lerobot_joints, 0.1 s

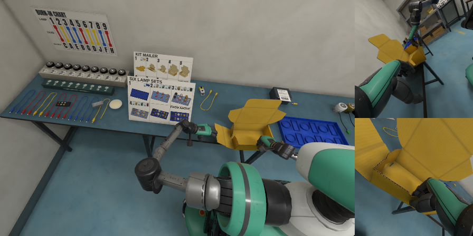R joints 28 44 -58 123 11 -74 59, 411 -95 852, 3 0 -100, 99 11 3, 0, tips 14 41 124, 19 53 125, 3 54 125, -12 55 121, -28 54 110. L joints 20 67 -38 99 124 -51 -83, 410 222 870, 8 -33 -94, -22 91 -34, 68, tips 15 -5 125, 21 -88 125, 4 -88 125, -12 -89 121, -27 -91 109. Torso joints 314. Base. Camera -83 385 1746, 58 4 -82, 13 -99 5
{"right_j1.pos": 27.8, "right_j2.pos": 43.7, "right_j3.pos": -57.7, "right_j4.pos": 122.7, "right_j5.pos": 10.6, "right_j6.pos": -74.5, "right_j7.pos": 59.5, "right_grip.pos": 0, "right_thumb_x.pos": 14.3, "right_thumb_y.pos": 41.4, "right_thumb_z.pos": 124.0, "right_index_x.pos": 18.5, "right_index_y.pos": 53.2, "right_index_z.pos": 124.8, "right_middle_x.pos": 3.5, "right_middle_y.pos": 53.9, "right_middle_z.pos": 125.0, "right_ring_x.pos": -11.8, "right_ring_y.pos": 55.2, "right_ring_z.pos": 120.9, "right_little_x.pos": -28.1, "right_little_y.pos": 54.2, "right_little_z.pos": 109.6, "left_j1.pos": 20.0, "left_j2.pos": 66.9, "left_j3.pos": -38.2, "left_j4.pos": 98.5, "left_j5.pos": 123.6, "left_j6.pos": -51.4, "left_j7.pos": -83.0, "left_grip.pos": 71, "left_thumb_x.pos": 14.7, "left_thumb_y.pos": -5.2, "left_thumb_z.pos": 124.8, "left_index_x.pos": 21.0, "left_index_y.pos": -88.2, "left_index_z.pos": 125.5, "left_middle_x.pos": 3.8, "left_middle_y.pos": -87.9, "left_middle_z.pos": 125.3, "left_ring_x.pos": -12.4, "left_ring_y.pos": -89.1, "left_ring_z.pos": 121.5, "left_little_x.pos": -27.2, "left_little_y.pos": -90.5, "left_little_z.pos": 108.6, "t1.pos": 313.6, "forward.pos": 0.0, "left.pos": 0.0, "turn_left.pos": 0.0}

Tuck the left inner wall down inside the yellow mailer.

{"right_j1.pos": 28.2, "right_j2.pos": 42.1, "right_j3.pos": -57.4, "right_j4.pos": 121.4, "right_j5.pos": 9.6, "right_j6.pos": -75.8, "right_j7.pos": 60.5, "right_grip.pos": 0, "right_thumb_x.pos": 20.0, "right_thumb_y.pos": 74.8, "right_thumb_z.pos": 106.0, "right_index_x.pos": 19.8, "right_index_y.pos": 36.5, "right_index_z.pos": 117.3, "right_middle_x.pos": 4.2, "right_middle_y.pos": 45.0, "right_middle_z.pos": 120.3, "right_ring_x.pos": -11.7, "right_ring_y.pos": 53.0, "right_ring_z.pos": 120.2, "right_little_x.pos": -27.1, "right_little_y.pos": 51.7, "right_little_z.pos": 108.7, "left_j1.pos": 22.9, "left_j2.pos": 64.2, "left_j3.pos": -39.0, "left_j4.pos": 96.0, "left_j5.pos": 121.5, "left_j6.pos": -53.0, "left_j7.pos": -81.6, "left_grip.pos": 71, "left_thumb_x.pos": 14.9, "left_thumb_y.pos": -4.9, "left_thumb_z.pos": 124.8, "left_index_x.pos": 21.0, "left_index_y.pos": -88.1, "left_index_z.pos": 125.4, "left_middle_x.pos": 4.0, "left_middle_y.pos": -88.4, "left_middle_z.pos": 125.4, "left_ring_x.pos": -12.4, "left_ring_y.pos": -89.0, "left_ring_z.pos": 121.5, "left_little_x.pos": -27.3, "left_little_y.pos": -90.5, "left_little_z.pos": 108.6, "t1.pos": 313.6, "forward.pos": 0.2, "left.pos": 0.0, "turn_left.pos": 0.0}
